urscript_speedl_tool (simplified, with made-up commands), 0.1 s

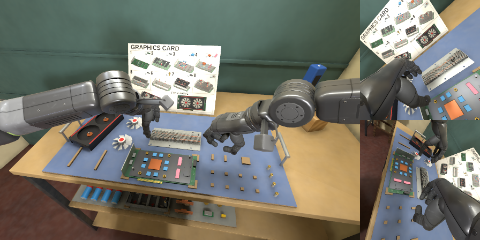R 108 382 293, -1 100 0, -83 -1 55, 7, tips 18 31 107, 18 63 108, 7 43 74, -10 40 66, -21 39 60. L -100 383 388, 0 100 -1, -19 -1 -98, 61, tips 15 -10 124, 21 -85 126, 4 -87 125, -13 -86 121, -27 -88 110. Base. Camera 515, -1 68 74, 100 2 0

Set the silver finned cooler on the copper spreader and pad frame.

right: speedl(in_tool([-0.144, -0.148, -0.001, 0.02, -0.02, 0.53]), a=5)
right: rq_move(238)
right: set_thumb([0.000, 0.000, 0.000])
right: set_index([0.000, 0.000, 0.000])
right: set_middle([0.000, 0.000, 0.000])
right: set_ring([0.000, 0.000, 0.000])
right: set_little([0.000, 0.000, 0.000])
left: speedl(in_tool([0.165, -0.154, 0.089, 0.00, 0.00, -0.10]), a=5)
left: rq_move(91)
left: set_thumb([0.000, 0.012, 0.000])
left: set_index([0.002, -0.014, 0.000])
left: set_middle([0.000, 0.000, 0.000])
left: set_ring([0.000, 0.000, 0.000])
left: set_little([0.000, 0.000, 0.000])
set_base([0.000, 0.000, 0.00])
